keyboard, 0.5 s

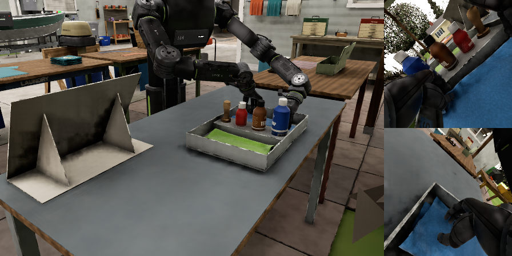R 246 407 1186, -5 100 -5, 71 7 70, 30, tips 12 18 104, 18 60 105, 3 60 105, -11 61 102, -24 62 92. L 345 426 1056, -14 98 -16, 63 21 75, 0, tips 16 -41 101, 18 -53 107, 3 -47 105, -11 -42 102, -23 -44 92. Base. Camera 1260, 0 37 93, 100 0 0

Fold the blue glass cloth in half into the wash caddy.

R> d1 f14 i1 e7 l1
